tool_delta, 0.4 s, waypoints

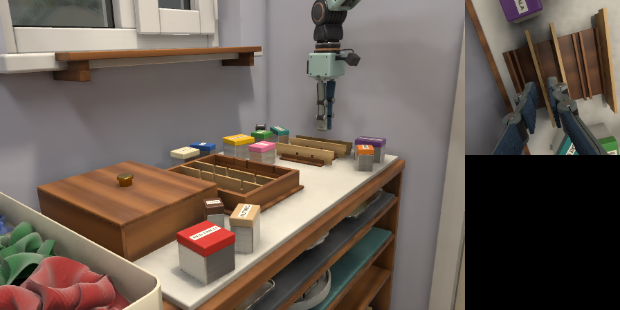R 243 203 1018, 0 100 -1, -64 -1 -77, 17. Camera 1080, -1 27 96, 100 3 0

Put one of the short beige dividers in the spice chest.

R500497541501500500500
